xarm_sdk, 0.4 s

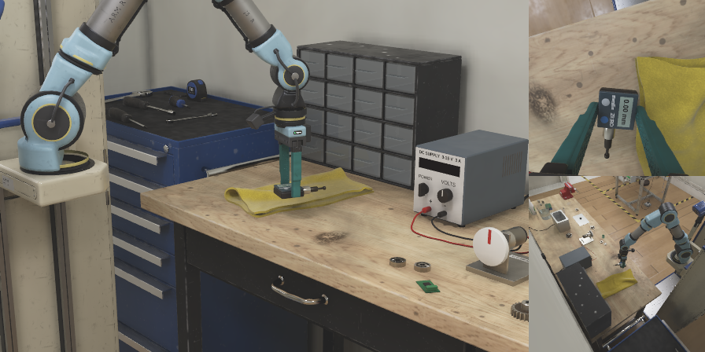R 565 -374 968, 0 -1 -100, 34 94 0, 50. Camera -634 -1681 1501, 63 73 -28, 76 -65 -1
arm.set_servo_cartesian([564.8, -373.8, 967.9, -179.8, 0.2, 159.8])
arm.set_gripper_position(527)

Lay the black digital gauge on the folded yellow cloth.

arm.set_servo_cartesian([596.8, -290.6, 960.9, -180.0, 0.3, 159.8])
arm.set_gripper_position(466)
